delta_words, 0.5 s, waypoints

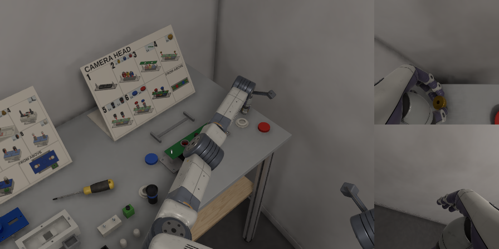R 438 823 397, 0 100 0, 95 0 30, 96, tips 15 -12 123, 21 106 124, 4 106 125, -13 107 122, -28 104 102. L 241 1081 1142, 0 100 0, -24 0 -97, 18, tips 16 -29 124, 24 -62 125, 6 -62 125, -10 -40 62, -21 -40 56. Base. Camera 1097, 0 72 70, 100 0 0

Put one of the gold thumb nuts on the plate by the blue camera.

R right 0 L left 9 up 39 near 9 ccw 9 close 14t502481494i498509497m500508497r500500496l500499496 B500500500
